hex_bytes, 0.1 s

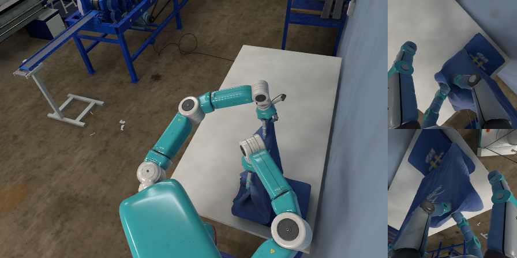R 131 977 653, 8 97 22, -92 -1 39, 2, tips 0 -9 121, 75 0 122, 0 7 119, -75 0 122. L 236 972 898, 27 96 10, 88 -20 -42, 2, tips 0 5 121, 76 0 122, 0 -10 120, -85 0 118. Base. Camera 1425, -8 74 67, 99 11 0

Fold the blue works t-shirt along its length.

7EC7FB78C800800800FFF80080080080080080080080080080080080081D81578F800800800FFF800800800800800800800800800800800800800800800
